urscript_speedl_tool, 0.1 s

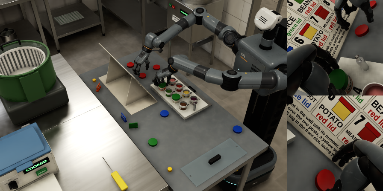R -48 1300 1625, 0 100 0, -76 0 -65, 66, tips 16 6 124, 27 88 125, 6 88 125, -13 40 67. L 78 1284 1476, -1 100 0, 99 1 -11, 43, tips 17 -16 123, 26 -76 124, 6 -76 124, -14 -42 57. Base. Camera 1349, -2 68 73, 100 3 0

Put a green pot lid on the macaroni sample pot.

speedl(in_tool([0.000, 0.000, 0.000, 0.00, 0.00, 0.00]), a=5) # right
rq_move(80) # right
set_thumb([0.000, 0.000, 0.000]) # right
set_index([0.000, 0.000, 0.000]) # right
set_middle([0.000, 0.000, 0.000]) # right
set_ring([0.000, 0.000, 0.000]) # right
speedl(in_tool([0.009, -0.006, 0.013, 0.00, 0.00, 0.00]), a=5) # left
rq_move(179) # left
set_thumb([0.000, 0.000, 0.000]) # left
set_index([0.000, 0.000, 0.000]) # left
set_middle([0.000, 0.000, 0.000]) # left
set_ring([0.000, 0.000, 0.000]) # left
set_base([0.000, 0.000, 0.00])
